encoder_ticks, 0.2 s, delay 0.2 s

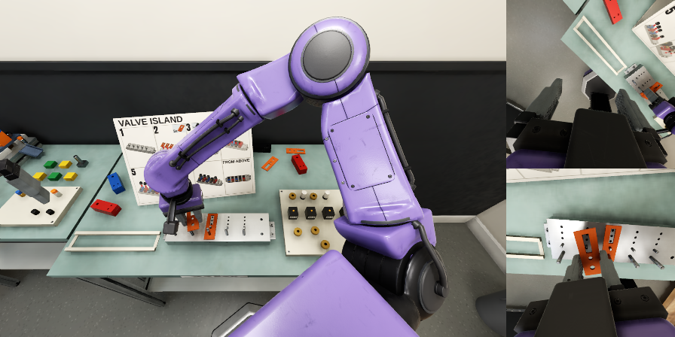R joints 135 11 44 110 -33 -61 100, 427 -46 99, 0 0 -100, -33 -94 0, 32. L joints 162 4 7 90 19 -86 32, 514 225 295, 0 0 -100, 0 -100 0, 94. Torso joints 714. Base. Head -34 49. Camera 115 -44 607, 55 -37 -75, -56 -83 0
3588,2179,2549,3297,1678,1356,3190,32,3891,2091,2125,3070,2267,1065,2414,94,714,0,0,2048,1657,2601

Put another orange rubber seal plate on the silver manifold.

3601,2128,2523,3280,1717,1397,3301,29,3891,2091,2125,3070,2267,1065,2415,94,714,0,0,2048,1659,2600
